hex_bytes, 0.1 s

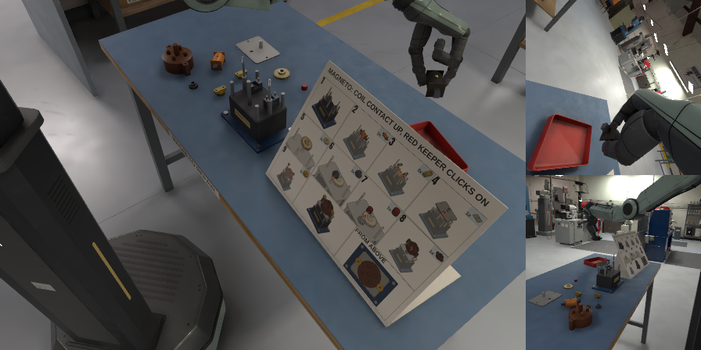R 351 524 692, 2 90 -43, 98 -10 -17, 13, tips 20 34 148, 21 77 150, 8 54 76, -14 52 68. Base. Camera 738, -1 77 64, 100 2 0

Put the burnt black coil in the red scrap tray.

82F7F6856800800800FFF800800800800800800800800800800800800800800800
